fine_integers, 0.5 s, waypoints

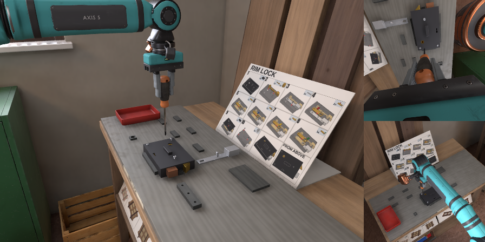R 729 34 226, 0 0 -100, -99 -12 0, 33. Camera 464 -708 478, 37 84 -41, 92 -40 0
72908,3408,22615,-23466,20885,-10,3273

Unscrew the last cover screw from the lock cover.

71585,3628,22753,-12921,28604,-71,2316
